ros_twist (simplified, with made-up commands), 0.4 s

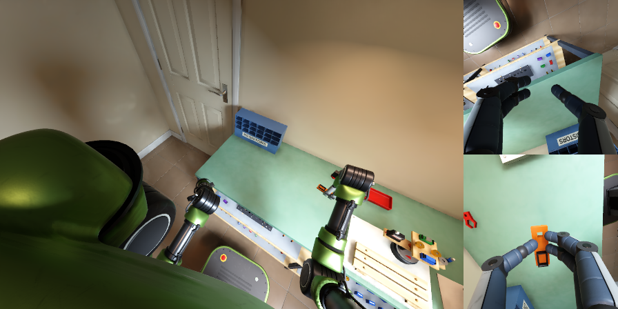R 575 -227 983, 1 1 -100, -96 29 0, 10, tips 0 -13 142, 12 14 145, -12 14 145. L 332 281 921, 25 6 -97, 55 81 19, 32, tips 0 26 145, 12 -24 146, -12 -24 146. Base. Camera 97 36 1655, 54 28 -79, 46 -89 0

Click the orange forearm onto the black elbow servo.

right_twist: {linear: {x: 0.001, y: -0.002, z: -0.001}, angular: {x: 0.00, y: 0.00, z: 0.00}}
right_gripper: {position: 0.000}
right_thumb: {thumb_x: 0.000, thumb_y: 0.000, thumb_z: 0.000}
right_index: {index_x: 0.000, index_y: 0.000, index_z: 0.000}
right_middle: {middle_x: 0.000, middle_y: 0.000, middle_z: 0.000}
left_twist: {linear: {x: 0.001, y: -0.002, z: 0.000}, angular: {x: 0.00, y: 0.00, z: 0.00}}
left_gripper: {position: 0.032}
left_thumb: {thumb_x: 0.000, thumb_y: 0.000, thumb_z: 0.000}
left_index: {index_x: 0.000, index_y: 0.000, index_z: 0.000}
left_middle: {middle_x: 0.000, middle_y: 0.000, middle_z: 0.000}
cmd_vel: {linear: {x: -0.067, y: -0.310}, angular: {z: 0.133}}
